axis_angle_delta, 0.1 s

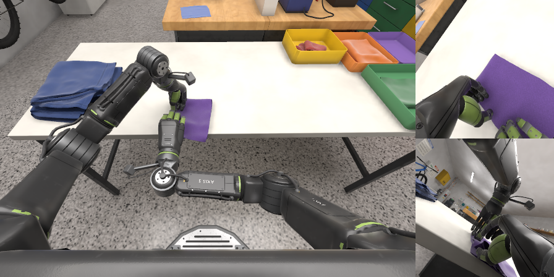R 482 127 31, 80 0 -60, 60 -1 80, 29, tips 15 25 125, 21 69 126, 4 70 125, -12 70 121, -28 71 109. L 562 113 22, -26 10 -96, -89 36 28, 25, tips 15 -27 124, 21 -67 125, 4 -67 125, -13 -68 122, -27 -69 109. Base. Head 0 55. Camera 93 1 506, 57 0 -82, 0 -100 0

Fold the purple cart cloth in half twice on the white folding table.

right position: 0.0 0.0 -0.4; rotation: -0.56 0.83 -0.01 0.3; gripper: 4.3; thumb: -0.1 -1.4 0.0; index: 0.0 0.0 0.0; middle: 0.0 0.0 0.0; ring: 0.0 0.0 0.0; little: 0.1 0.0 0.0
left position: 0.3 0.0 -0.1; rotation: 0.57 0.75 0.35 0.1; gripper: 2.7; thumb: 0.0 0.1 0.1; index: 0.0 -0.3 0.1; middle: 0.0 0.0 0.0; ring: 0.0 0.0 0.0; little: 0.0 0.0 0.0
base: 0.0 0.0 0.0
